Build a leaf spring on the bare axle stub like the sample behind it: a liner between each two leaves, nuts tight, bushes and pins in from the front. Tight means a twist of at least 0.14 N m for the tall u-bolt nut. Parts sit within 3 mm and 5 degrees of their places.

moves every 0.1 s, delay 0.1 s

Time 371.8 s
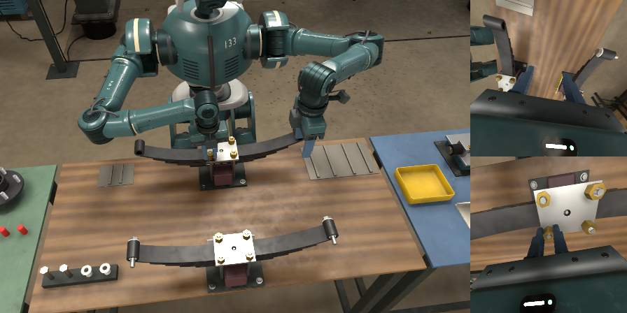C551 R481719424500600500599500511018e408676416 L545675398500600500513500401057e590641454

R500501499501559500500
R500501499501559500500
R500501499501559500500
R500501499501555500500
R500501499501535500500
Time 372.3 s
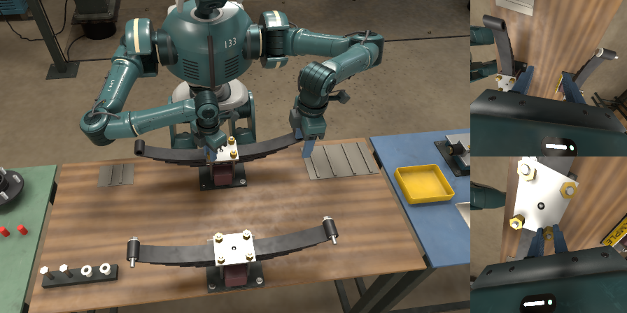C551 R482719424500600500558500418018e408677417 L545675398500600500513500401057e590641454

R500501499500514500514
R500501499500502500512
hold
hold
R500500501501496500500
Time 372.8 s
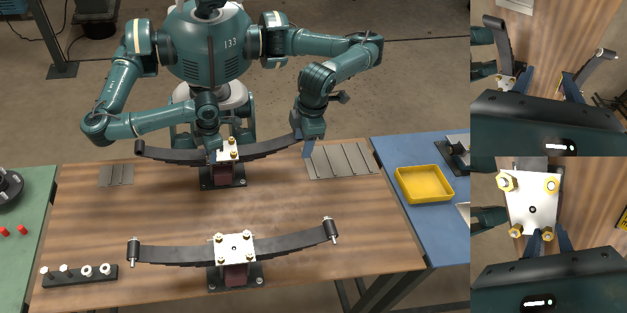C551 R482719423500600500540500408030e409678417 L545676398500600500513500401057e590641454

R499499500501476500500
R499498500500454500500
R499498500499442499500
R500499500500440499500
R500499500500440500500
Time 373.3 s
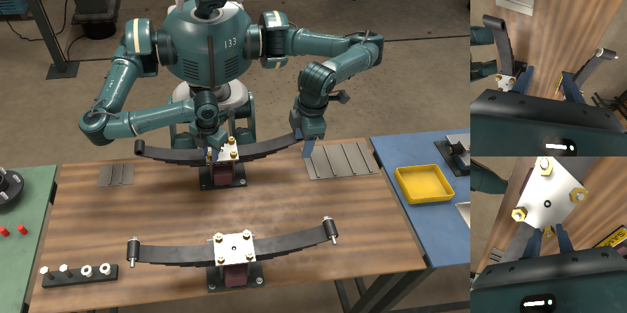C551 R481719423500600500588500452030e408677417 L545675398500600500513500401057e590641454

R500500500500440500500
R500500500500440500500
R500500500500440500500
R500500500500440500500
R500500500500440499500
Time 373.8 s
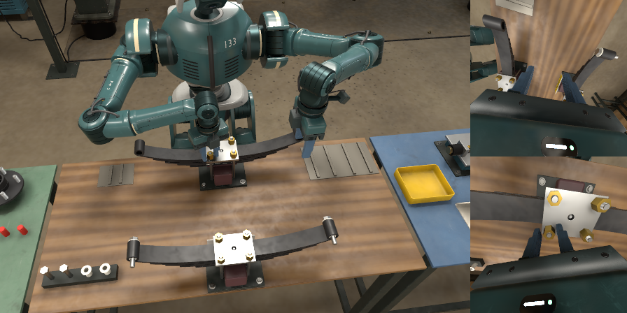C551 R481719423499600500583500555030e408675416 L545675398500600500513500401057e590641454

R500500500500439499500
R500500500500439499500
R500500500500440500500
R500500500500440500500
R500500500500440500500
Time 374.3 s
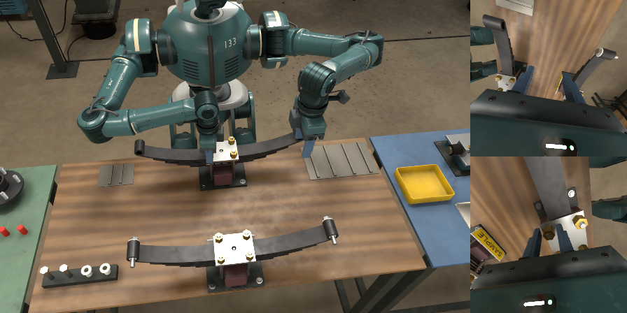C551 R481719423500600500489500599030e408674416 L545675398500600500513500401057e590641454

R500500500500440499500
R500500500500440499500
R500500500500440500500
R500500500500440500500
R500500500500440500500e500495500
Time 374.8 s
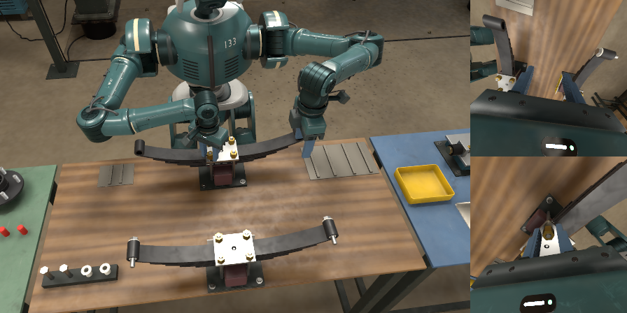C551 R481719423500600500407500536030e408673416 L545675398500600500513500401057e590641454

R500500499500440500500
R500500499500440499500
R500501500500440499500
R500500500500444500470
R500500500499464500500
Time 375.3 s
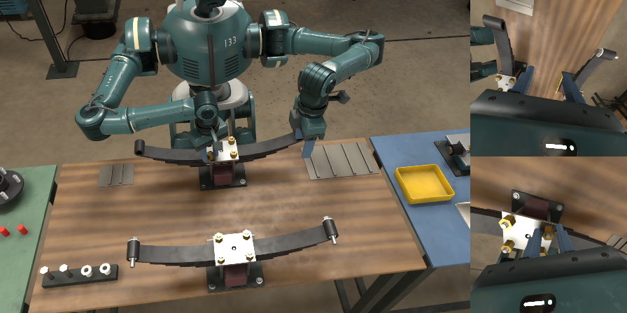C551 R481719423500600500424501435030e407672416 L545676398500600500513500401057e590641454

R500500500500486500500
hold
R499500500500500500500
hold
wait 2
R499500499500525500500
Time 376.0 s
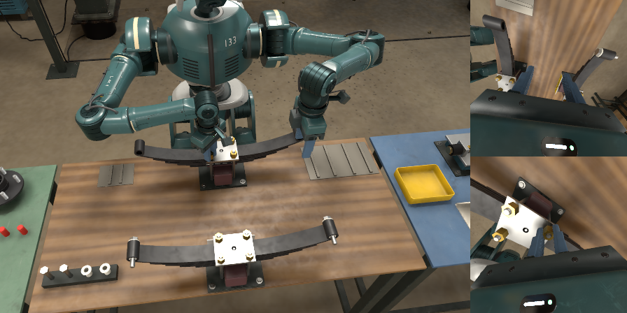C551 R482719423500600500441500420018e407672416 L545675398500600500513500401057e590641454

R499500499500549500500
R499500499500560500500
R499500500500561500500
R499500500500561501500
R499500500500561501500
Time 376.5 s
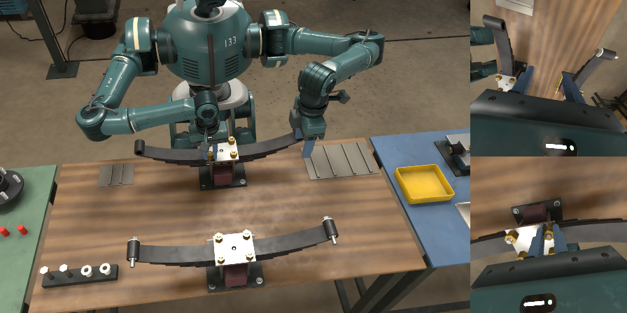C551 R481719423500600500400500494018e407672416 L545675398500600500513500401057e590641454

R499500500500561500500
R500500500500561500500
R500500500500560500500
R500500500500560500500
R500500499501560500500
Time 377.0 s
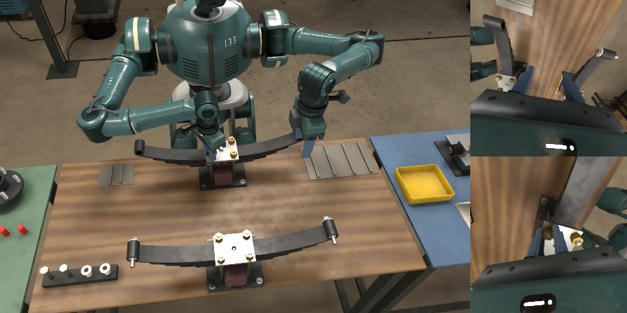C551 R481719423500600500449500586018e408674416 L545675398500600500513500401057e590641454

R500500499500560500500
R500500499500561500500
R500500499500561500500
R500500499500560500500
R500500499500560500500e499490499
